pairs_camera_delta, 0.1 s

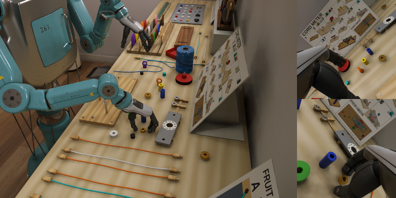R -22 107 918, 1 81 59, 100 0 -2, 36, tips 15 21 124, 21 73 125, 4 72 125. L -59 -230 1097, 1 81 59, -95 -18 26, 96, tips 15 12 123, 21 -106 124, 4 -106 125. Base. Camera 643, -1 -81 -59

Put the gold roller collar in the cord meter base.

R: position x=+0 y=-1 z=-1 grip=-10 thumb thumb_x=+0 thumb_y=+5 thumb_z=+0 index index_x=+0 index_y=-5 index_z=+0 middle middle_x=+0 middle_y=-5 middle_z=+0 | L: position x=+0 y=+0 z=+0 | base forward=+0 left=+0 turn_left=+0.0
